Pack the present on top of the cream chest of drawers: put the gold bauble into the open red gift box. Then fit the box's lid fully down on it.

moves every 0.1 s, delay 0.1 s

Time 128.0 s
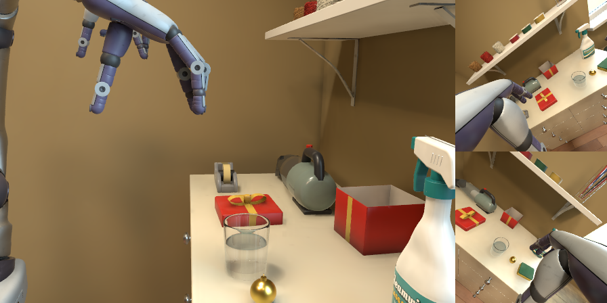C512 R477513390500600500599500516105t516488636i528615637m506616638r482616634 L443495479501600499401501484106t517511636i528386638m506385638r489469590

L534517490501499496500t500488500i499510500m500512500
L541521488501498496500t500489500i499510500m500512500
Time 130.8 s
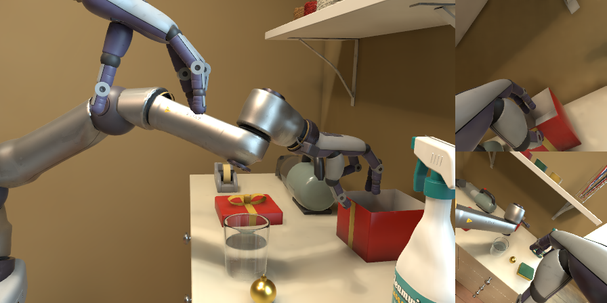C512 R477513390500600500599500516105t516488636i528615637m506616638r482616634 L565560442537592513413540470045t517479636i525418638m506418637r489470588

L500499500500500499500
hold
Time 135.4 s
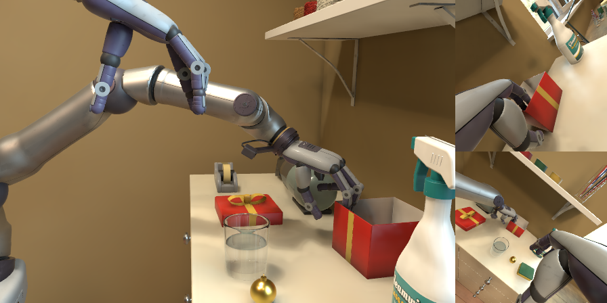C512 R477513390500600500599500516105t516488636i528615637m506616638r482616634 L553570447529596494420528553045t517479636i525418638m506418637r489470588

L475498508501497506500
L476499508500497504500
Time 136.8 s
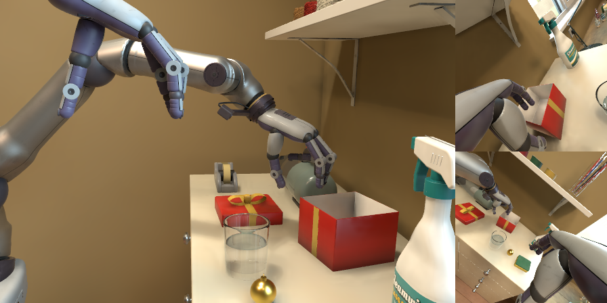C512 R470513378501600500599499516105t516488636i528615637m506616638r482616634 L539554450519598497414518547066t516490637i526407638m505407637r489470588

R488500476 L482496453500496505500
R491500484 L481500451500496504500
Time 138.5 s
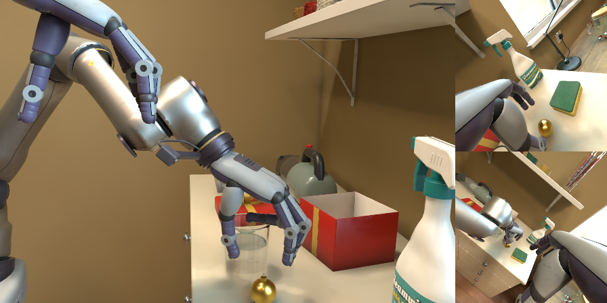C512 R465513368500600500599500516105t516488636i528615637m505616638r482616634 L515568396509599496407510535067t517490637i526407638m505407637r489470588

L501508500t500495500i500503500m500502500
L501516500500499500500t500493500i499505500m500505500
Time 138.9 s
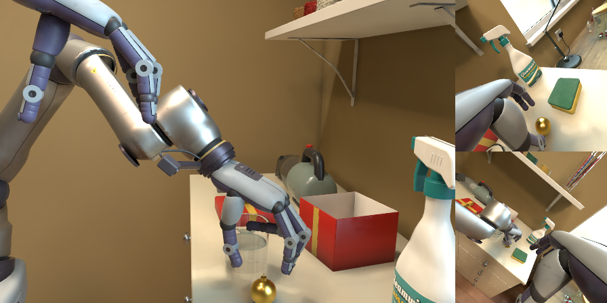C512 R465513368500600500599500516105t516488636i528615637m505616638r482616634 L515572396509599496407510534059t517486637i526410638m505410637r489470588

L501523499t500496500i500505500m500504500
L500518500i500505500m500505500
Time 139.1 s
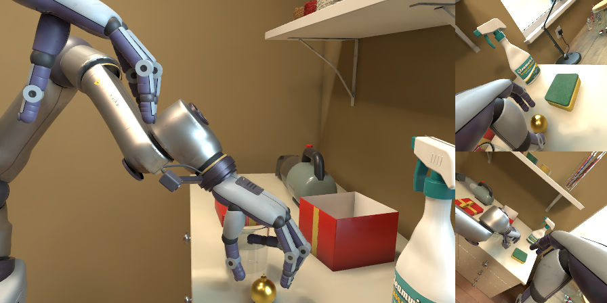C512 R465513368500600500599500516105t516488636i528615637m505616638r482616634 L516578396509599496407510534054t517483637i526413638m505413637r489470588

L500512500t500497500i500505500m500504500
L500507500t500497500i500505500m500504500
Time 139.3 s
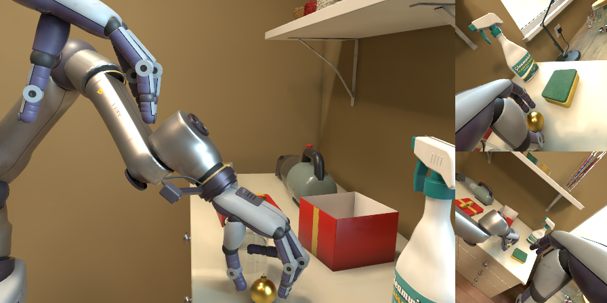C512 R465513368500600500599500516105t516488636i528615637m505616638r482616634 L516581396509599496406510534049t517481637i525416638m505416637r489470588

L501503500t500496500i500505500m500504500
Lt500496500i500505500m500504500
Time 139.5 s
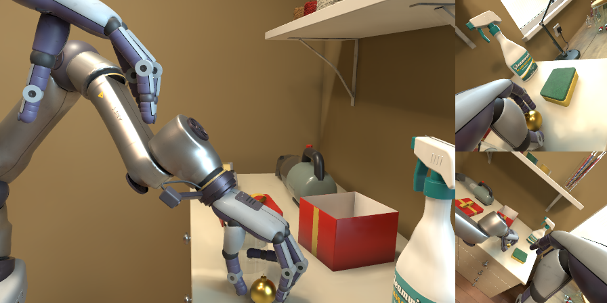C512 R465513368500600500599500516105t516488636i528615637m506616638r482616634 L516582396509599496407510534045t517480637i525419638m505418637r489470588

Lt500496500i500505500m500504500
Lt500496500i500505500m500504500
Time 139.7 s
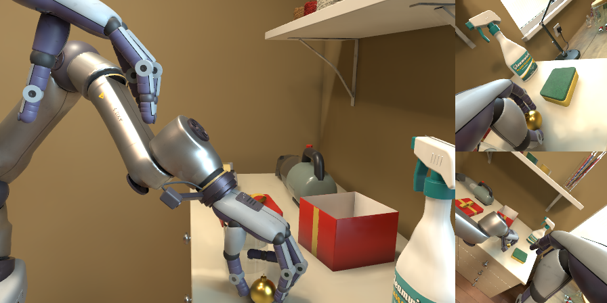C512 R465513368500600500599500516105t516488636i528615637m506616638r482616634 L516583396509599496407510534040t517477637i525422638m506420637r489470588

Lt500496500i500505500m500504500
Lt500501500i500499500m500504500
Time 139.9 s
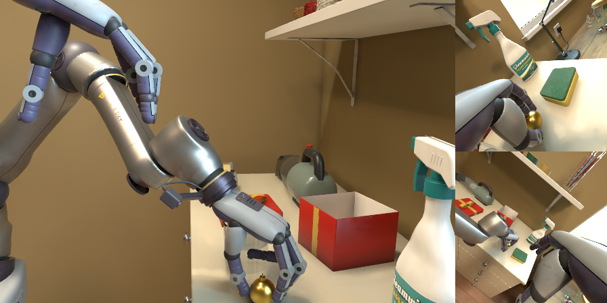C512 R465513368500600500599500516105t516488636i528615637m505616638r482616634 L516583396509599496407510534036t517476637i525424638m505423637r489470588

Li500499500m500504500
Lt500497500i500502500m500499500
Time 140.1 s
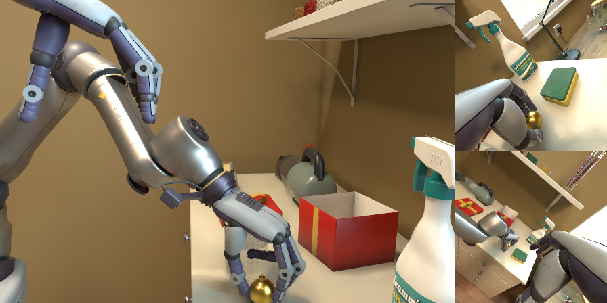C512 R465513368500600500599500516105t516488636i528615637m506616638r482616634 L516582396509599496407510534036t517477637i525424638m506424638r489470588

Lt500491499i500506499m500501499r500500497
Lt500490498m500501499r500502495
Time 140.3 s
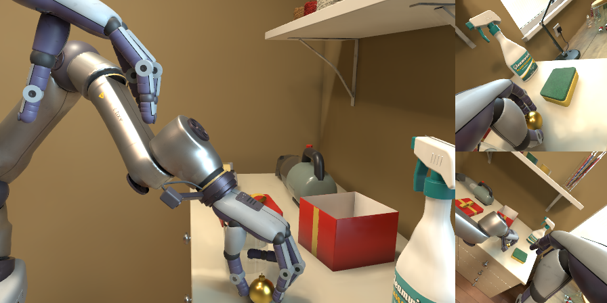C512 R465513368500600500599500516105t516488636i528615637m505616638r482616634 L516582396509599496407510534036t517477637i525425638m506424638r489470588

L500498500m500503499
L500490500t501492499i500505499m500504499r500501495
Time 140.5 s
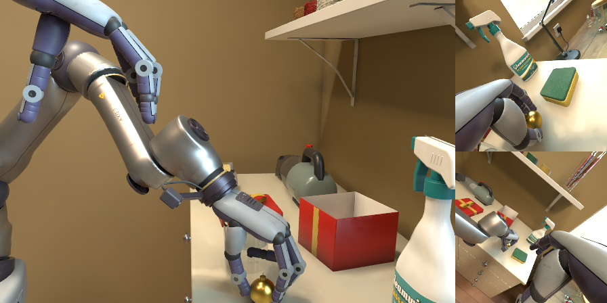C512 R465513368500600500599500516105t516488636i528615637m506616638r482616634 L516582396509599496407510534034t516475637i525425638m506424637r489470585

L499479500501500499500t501491499i500506499r500501495
L499467500501499499500r500501495
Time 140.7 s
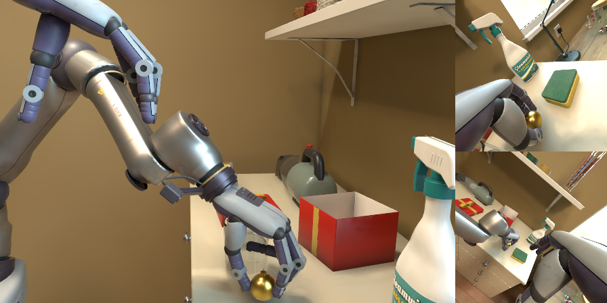C512 R465513368500600500599500516105t516488636i528615637m505616638r482616634 L516579396510599496407510534034t516475637i525425638m505424637r489471583

L501459502501498499500r500501495
L509460510501497499500t501490498m500504499r500501495
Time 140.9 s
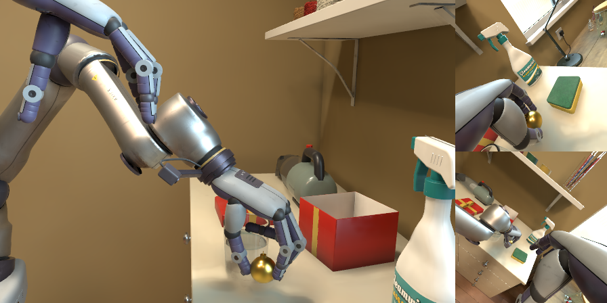C512 R465513368500600500599500516105t516488636i528615637m505616638r482616634 L516571396511599497406511533034t516475637i525425638m505425637r489472579

L519466520501497499500i499507498r500501495
L528478530501497500500r500500495
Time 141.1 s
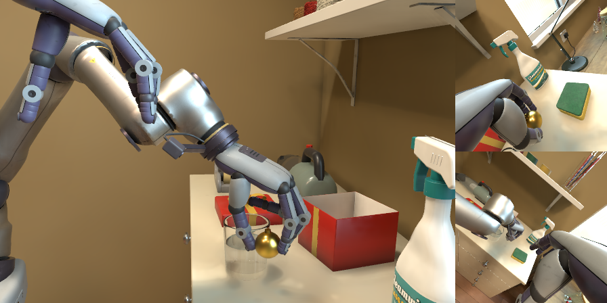C512 R465513368500600500599500516105t516488636i528615637m506616638r482616634 L519563399511599497406512531033t516474637i525425638m506425637r489472576

L532487535501498499500t501490498r500500496
L534492537500500499500t501489497m500505498r500500497
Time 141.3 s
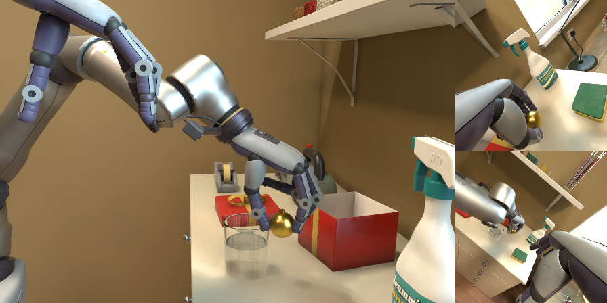C512 R465513368500600500599500516105t516488636i528615637m506616638r482616634 L525559406511599498405511529033t516475637i525425638m505425638r489473573

L534491538499502498500t501487497i499508498r500500498
L535492539498504498500
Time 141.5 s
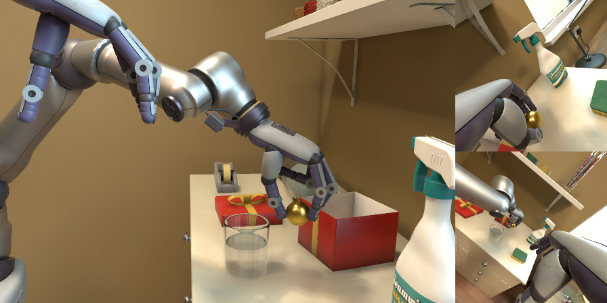C512 R465513368501600500599499516105t516488636i528615637m505616638r482616634 L533557414512599497405512530033t516474637i525425638m506425637r489473572

L535491538498505497500
L535492538497508494500
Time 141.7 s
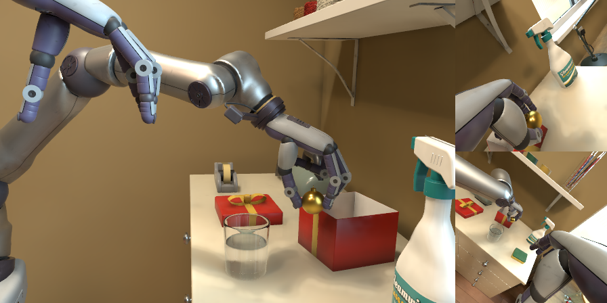C512 R465513368501600500599499516105t516488636i528615637m506616638r482616634 L541555422514599495407514533033t516474637i525425638m506425637r489473571

L531492537496510490500
L529493535496510489500
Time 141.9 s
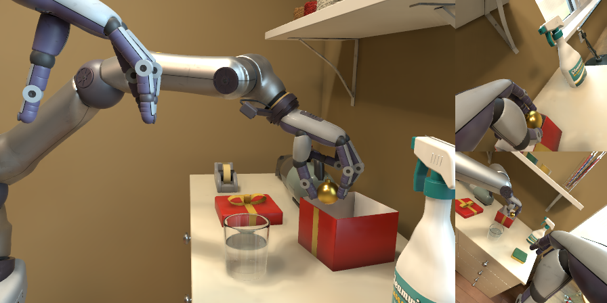C512 R465513368501600500599499516105t516488636i528615637m506616638r482616634 L548553430518598491410520538033t516474637i525425638m506425637r489472571

L525495529496510491500
R500500500 L516503518497507494500
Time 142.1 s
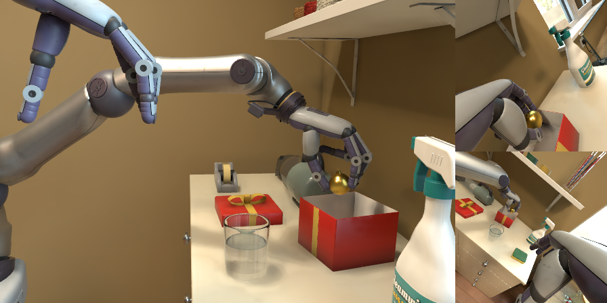C512 R465513368501600500599499516105t516488636i528615637m506616638r482616634 L555552437525596487415528544033t516474637i525425638m506425637r489472571

L509508511
L503506504
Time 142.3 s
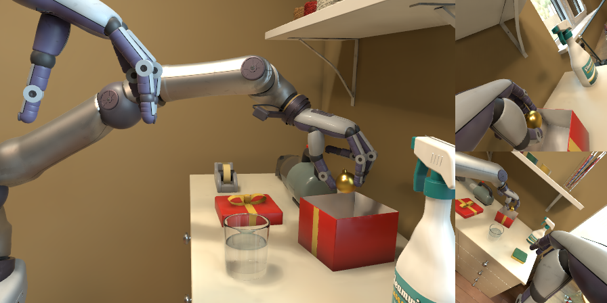C512 R465513368501600500599499516105t516488636i528615637m505616638r482616634 L558553440528595484418532547033t516474637i525425638m505425637r489472571

hold
hold
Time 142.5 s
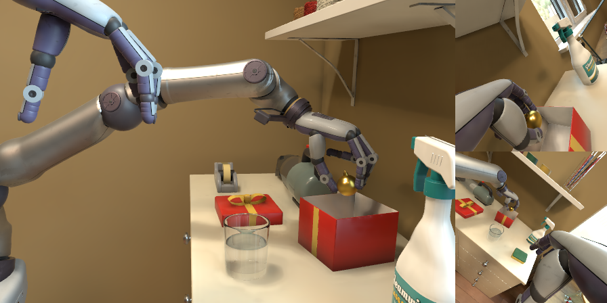C512 R465513368500600500599500516105t516488636i528615637m506616638r482616634 L558554440528595484418532547033t516474637i525425638m506425637r489472571

hold
L501509500500501501500
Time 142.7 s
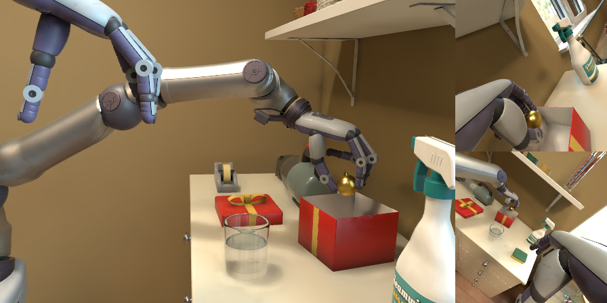C512 R465513368500600500599500516105t516488636i528615637m505616638r482616634 L558554440528595484418532547033t516474637i525425638m505425637r489472571

L502519501500502503500
L502527501500502504500
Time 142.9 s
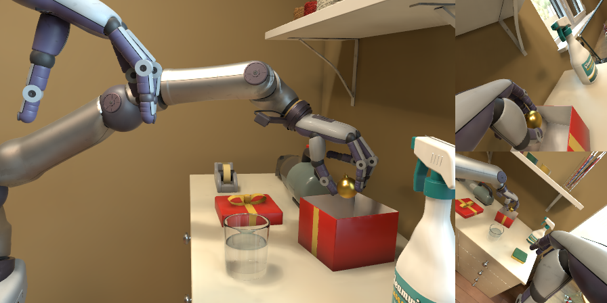C512 R465513368500600500599500516105t516488636i528615637m506616638r482616634 L559556440527595483418531548033t516474637i525425638m505425637r489472571

L501528501500501504500
L501531501500500504500
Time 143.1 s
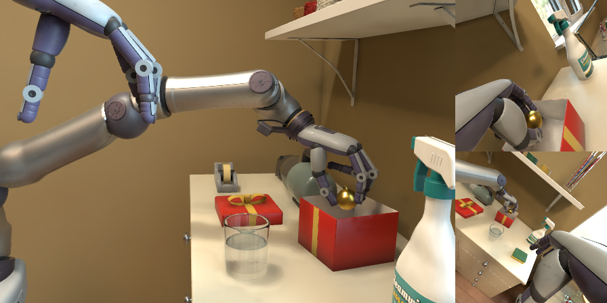C512 R465513368500600500599500516105t516488636i528615637m506616638r482616634 L559562441523596483418529549033t516474637i525425638m506425637r489472571

L501530501500500504500
L501527500500501504500
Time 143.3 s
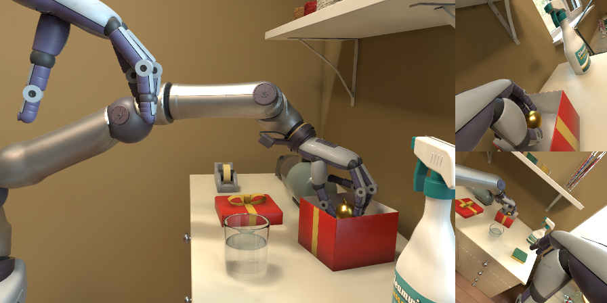C512 R465513368500600500599500516105t516488636i528615637m505616638r482616634 L559569441520596483417526549033t516474637i525425638m506425637r489472571

L501523500500501503500
L501518500500500502500
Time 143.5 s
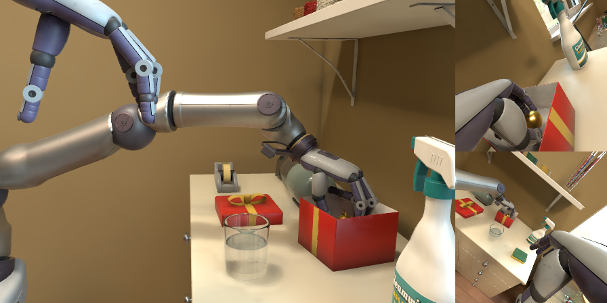C512 R465513368500600500599500516105t516488636i528615637m506616638r482616634 L559575441517597483417524550033t516474637i525425638m506425637r489472571

L501512501501500502500
L500510500
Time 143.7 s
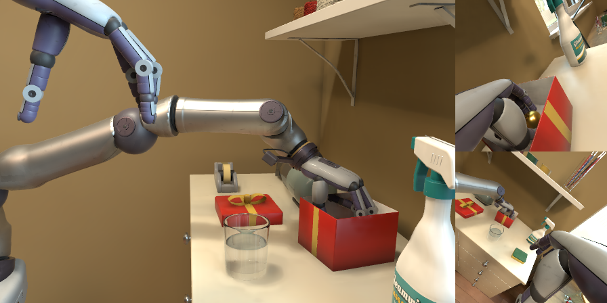C512 R465513368500600500599500516105t516488636i528615637m506616638r482616634 L559578441516597483416522550033t516474637i525425638m506425637r489472571

L500509500500500501500
L500505500
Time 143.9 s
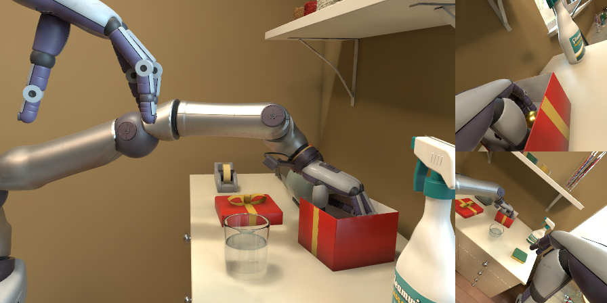C512 R465513368500600500599500516105t516488636i528615637m506616638r482616634 L559581441515598484416521550033t516474637i525425638m505425637r489472571

hold
hold
